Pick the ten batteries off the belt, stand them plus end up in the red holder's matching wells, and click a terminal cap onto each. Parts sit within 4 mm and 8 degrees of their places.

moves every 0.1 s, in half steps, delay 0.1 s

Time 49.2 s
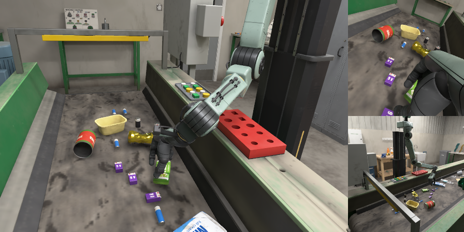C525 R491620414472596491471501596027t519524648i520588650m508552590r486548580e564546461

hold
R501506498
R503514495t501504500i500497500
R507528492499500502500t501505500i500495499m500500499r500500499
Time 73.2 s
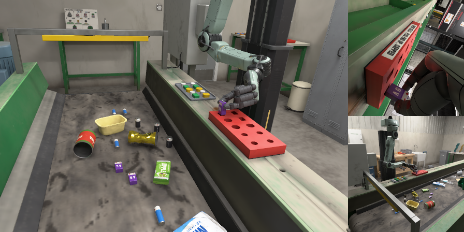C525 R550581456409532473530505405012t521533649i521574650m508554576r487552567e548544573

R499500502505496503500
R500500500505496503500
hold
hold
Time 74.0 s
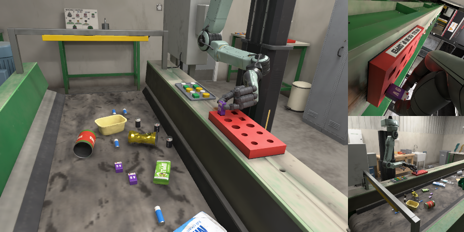C525 R550581456409531472533511406012t521533649i521573650m508554576r487552567e548544574

R502504501
R500504500
R500504500
R500504500
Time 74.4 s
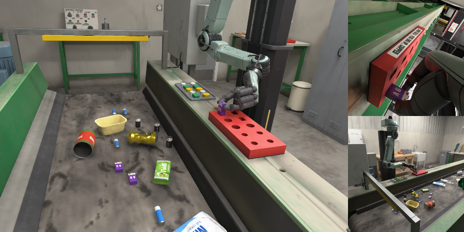C525 R550582456409531472533511406012t521533649i521573650m508554576r487552567e548544574

hold
hold
R500500500
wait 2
R500502500
R500506500
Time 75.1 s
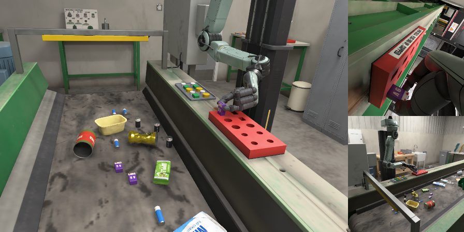C525 R550582456409531472533511406012t521533649i521573650m508554576r487552567e548544574

R502510501
R502510501
R500512500
R500512500
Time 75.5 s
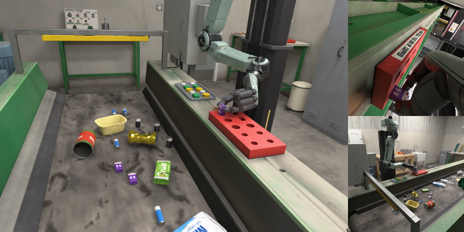C525 R550585457409531472533511406012t521533649i521573650m508554576r487552567e548544573

R500508500
R500506500
hold
hold
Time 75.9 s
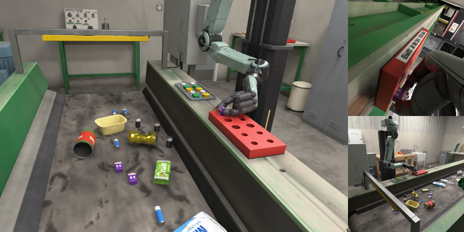C525 R550586457409531472533511406012t521533649i521573650m508554576r487552567e548544573

hold
Rt500505499i501495499
Rt501500500i500499500
Rt500499500i500501500
hold
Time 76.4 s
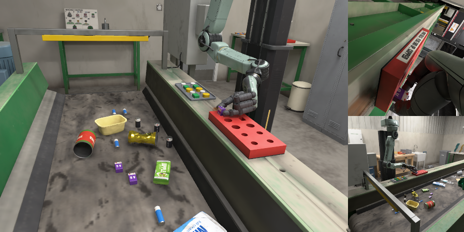C525 R550586457409531472533511406014t521532649i521575651m508554576r487552567e548544573

Rt500499500i500501500
Ri500501500
Rt499495500i499505500m500500501r500500501
Rt499493499i499510499m500501504r500498506
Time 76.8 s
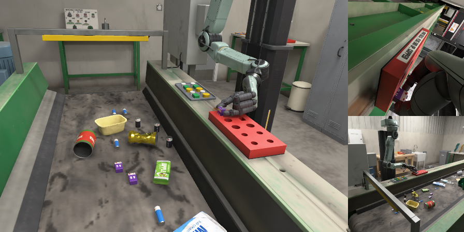C525 R550586457409531472533511406017t521530649i521577651m508554576r487552567e548544573

Rt499495499i499508499m500498508
Rt499499500m500498509r500499506
Rt499502500m500497506r500499506
Rm500499504r500499506
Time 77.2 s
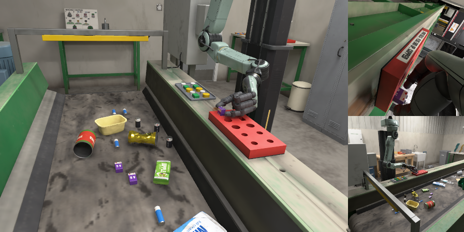C525 R550586457409531472533511406023t520526649i520585650m508552586r487549576e548544573

R500498500m499500503r500499504
R501494498r500499502
R500486500m500501502
R500476500r500500501
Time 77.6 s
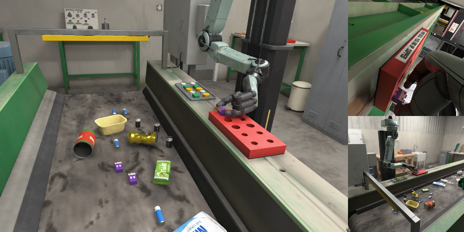C525 R550584456409531471533511406023t519527649i520585650m508552589r487548579e548544573

R500470500
R500466500
R502472501
hold
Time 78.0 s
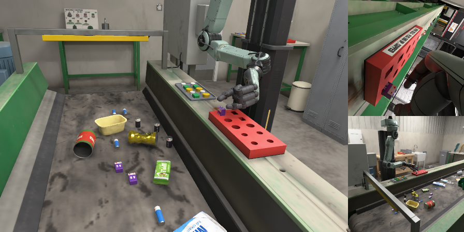C525 R550578457409531471533511406023t519527649i520585650m508552589r487549580e548544574

R500498500
hold
hold
R495498497500502500500
R489494496499504497500
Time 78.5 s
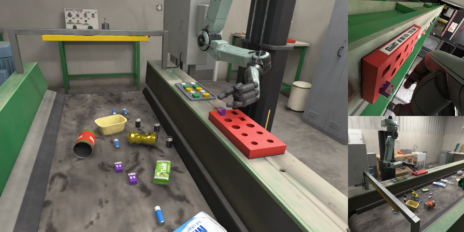C525 R550578456409531472532511406023t519527649i520585650m508552589r487549580e548544574

R479490493498510495500
R467488489499514490500
R458490486497518485500
R450492486495522484500
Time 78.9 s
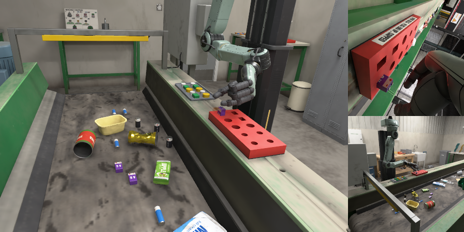C525 R543576454409538481523507403023t519527649i520585650m508552589r487549580e553545573

R447498484495524481500
R447504484496524479500
R449510485496524479500
R450514486494522478500
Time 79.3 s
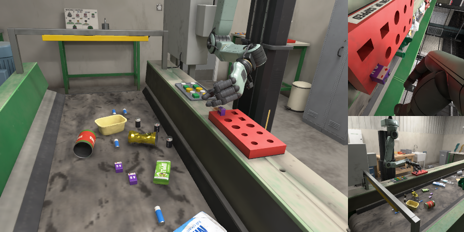C525 R530578451415553498503501400023t519527649i520585650m508552589r487549580e560547569

R451516489494520478500
R451518489494520478500
R454520488492520477500
R454522488491520475500
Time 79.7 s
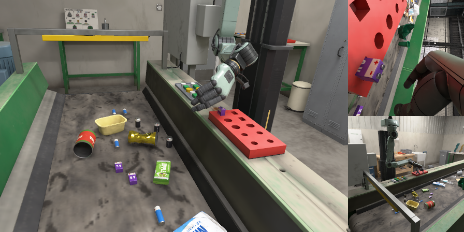C525 R521582449425566506489497401023t519527649i520585650m508552589r487549580e565548562

R453522490491520475500
R452524492490518476500
R451526493489518478500
R450526495489518478500
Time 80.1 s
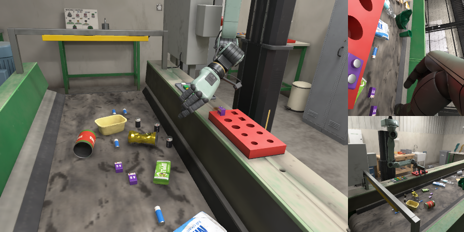C525 R510588447440579511474494404023t519527649i520585650m508552589r487549580e567549555

R454528497488516477500
R455530498486516476500
R453530499488516477500
R453530499487516479500
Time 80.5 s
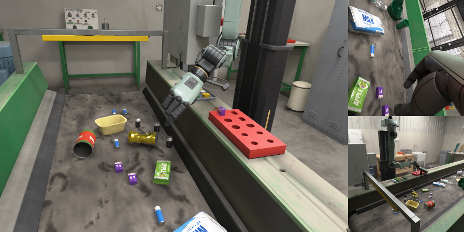C525 R500596447458590510460491409023t519527649i520585650m508552589r487549580e567549550

R453534499484518480500
R453536501484518480500
R451536505484518480500
R451534505484516480500
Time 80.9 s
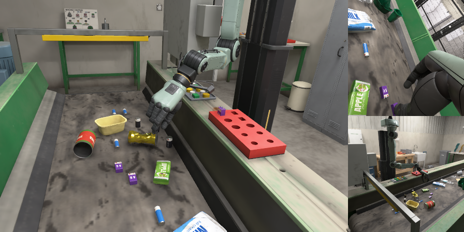C525 R489605447477597502445489418023t519527649i520585650m508552589r487549580e565549545

R453534506484516480500
R451534505483518481500
R453534506483518481500
R455534507483518481500
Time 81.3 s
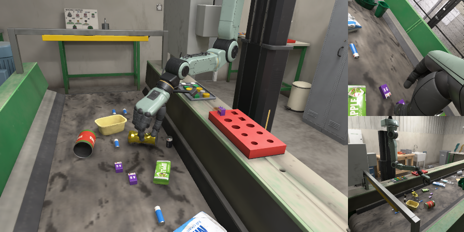C525 R480612447490599493434489426023t519527649i520585650m508552589r487549580e560549540

R457532508482520483500
R458530509482520483500
R459530512482520483500
R456530512482520483500
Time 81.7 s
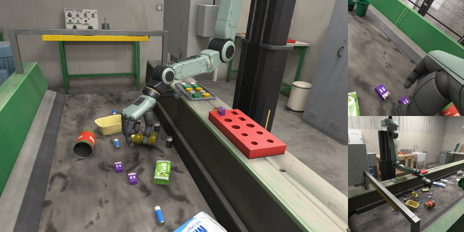C525 R471619448503598480422490438023t519527649i520585650m508552589r487549580e555549536

R457530511484520484500
R458528509484522484500
R461528513484522484500
R463526514484522484500
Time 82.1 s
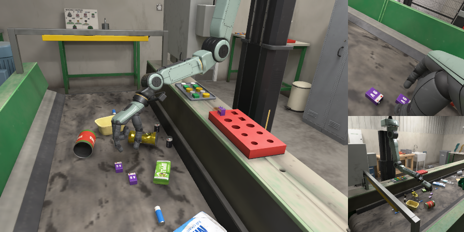C525 R462626450512593466412494453023t519527649i520585650m508552589r487549580e548547533

R465528513485520485500
R467528509488518489500
R473528508490516492500
R483528506492512493500
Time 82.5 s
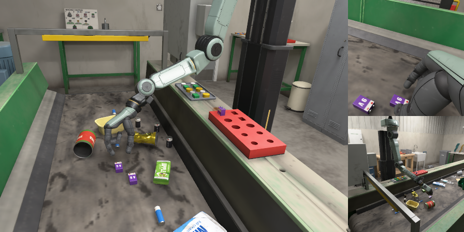C525 R455633452515587454406499467023t519527649i520585650m508552589r487549580e540545531

R490528506496508495500
R496530503
R500530500
R501530498
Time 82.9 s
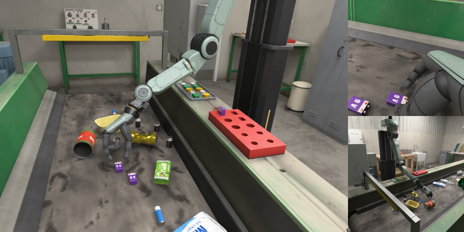C525 R454639452516586452405500469023t519527649i520585650m508552589r487549580e535544528

R499526497
R500524500
R501516503
R500510504
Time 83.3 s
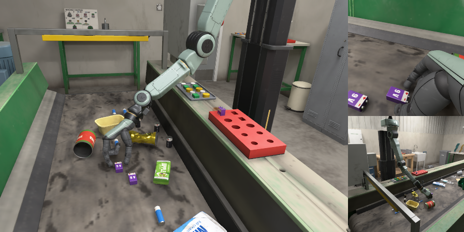C525 R454644452516587452405500469023t519527649i520585650m508552589r487549580e531542526

hold
hold
hold
R501502498
R501504498
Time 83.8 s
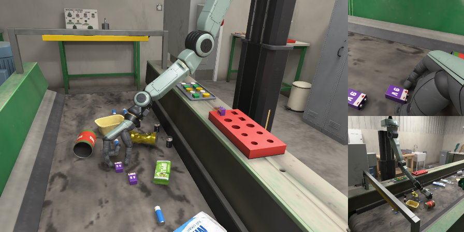C525 R454644453515587452405500470023t519527649i520585650m508552589r487549580e530541525

hold
R501504498t500501500
hold
R501504498
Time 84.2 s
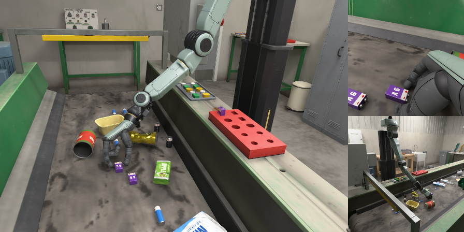C525 R454644452516587453405500469023t520527649i520585650m508552589r487549580e529541525

hold
hold
Rt500502500
Rt499505500i500496500
hold
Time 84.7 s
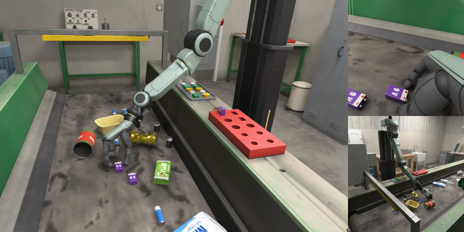C525 R454644452516587453405501469023t520526649i520584650m508552589r487549580e529541524

Rt499506500
Ri500496500
Rt499507499
Rt499507499i500496500
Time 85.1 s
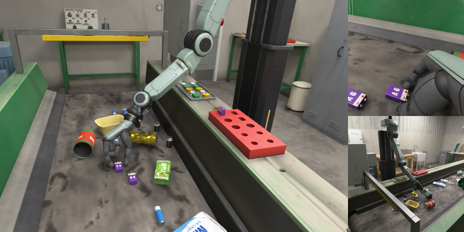C525 R454644452516587453405501469018t521529649i520579650m508552589r487549580e529541524

Ri501496500
Rt498506499i500496500
Ri500496500
Rt498506500i500496500
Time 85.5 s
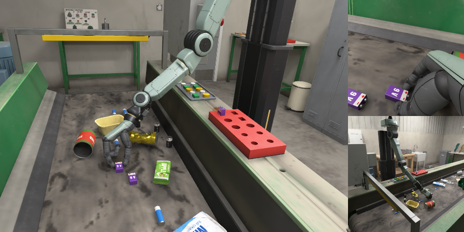C525 R454644452516587453405501469013t521532649i521575650m508552589r487549580e529541524

Rt498501500i500499500
Rt499508498i501494498m500500499r500500499
Rt499515496i502487496m500500496r500500496
Rt500520494i503483494
Rm500500496r500500496
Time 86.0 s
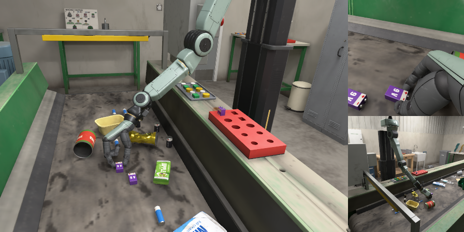C525 R454645452516587453405501469011t521533649i521573650m508553587r487549577e529541524

Rt500520494i503483494m500500496r500500497
Rm500500496r500500497
Rt500519495m500500496r500500497
Rm500500496r500501497
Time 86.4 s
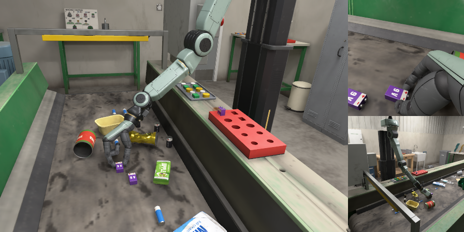C525 R454645452516587453405501469010t521534648i521573650m508553582r487549573e529541524

hold
Rm500500497r500501497
R500498500
R501494498m500501498r500501498
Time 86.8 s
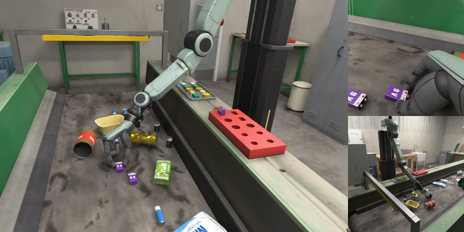C525 R454644452516587453405501469010t521534648i521573650m508553577r487550569e529541525

R501486498t501516496i502486496r500501498
R501478498t501511498i501491498m500501499r499502498
R503472499t501508498i501493498
R505470498500498500500
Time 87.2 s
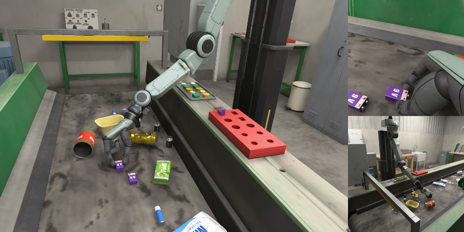C525 R454641452515587453405500469011t520534649i521575650m509554576r486552567e534543527

R508468498501496503500
R512468495503492506500
R524468490507486508500
R536468486508482511500
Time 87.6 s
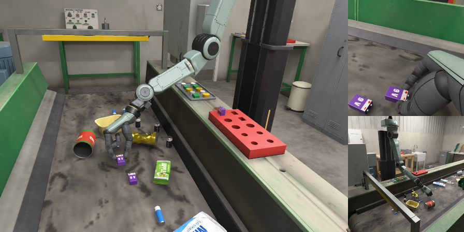C525 R457634451515588456406498465012t520534648i521574650m509554576r486552567e541546530

R544468483509480512500t502509498i501491497r500500501
R546466482513480514500t502511498i501489497
R548464483512478516500t502514497i502487496
R550466484512478516500t501516496i502486496
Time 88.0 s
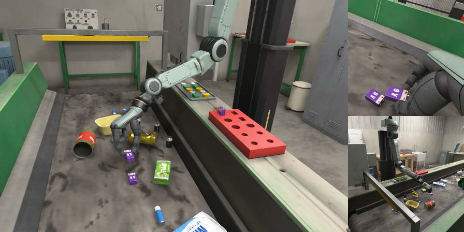C525 R466627448511593466413492451011t521534649i521574650m509554576r486552568e551548534

R553462484514478517500t502517496i503483495
R553458484514478517500t502519495i503482494
R552458485514478517500
R553460486514478517500
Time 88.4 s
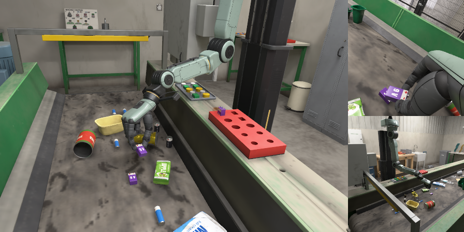C525 R479617445501598479426486434010t521535649i521574650m509554576r486552568e559549539

R555460487514480517500
R555458487513480518500
R557456488514480519500
R560456490514480519500
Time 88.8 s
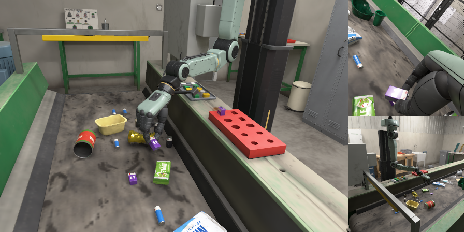C525 R489608443490599487438484423010t521535649i521574650m509554576r486552568e564549544

R559456489513480518500
R558456491513480518500
R558452491512482520500
R561452493511482522500
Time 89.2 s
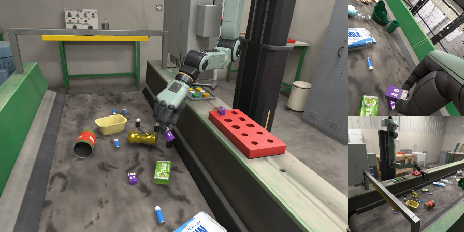C525 R502598441475597495453484413010t521535649i521574650m509554576r486552568e567549549

R564450497511482522500
R566450500511482522500
R566450500509480521500
R565450502509480521500
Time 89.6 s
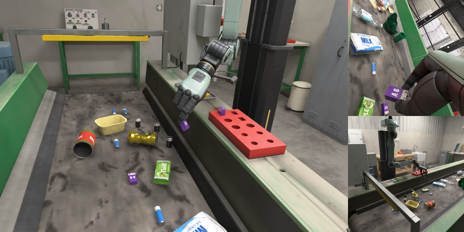C525 R517585441457590497470483406010t521535649i521574650m509554576r486552568e567549555

R566452505508482523500
R567454508505482524500
R569456511506482522500
R572458515506480522500
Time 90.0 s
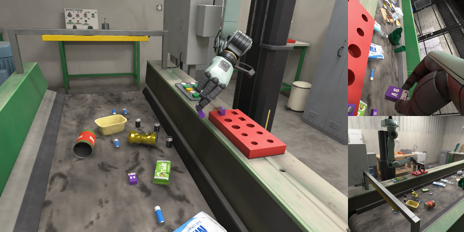C525 R530575443443582495485483403010t521535649i521574650m509554576r486552568e565548561

R573466518505480524500
R569474520506480522500
R566484525507480520500
R563494531509480521500t503518495
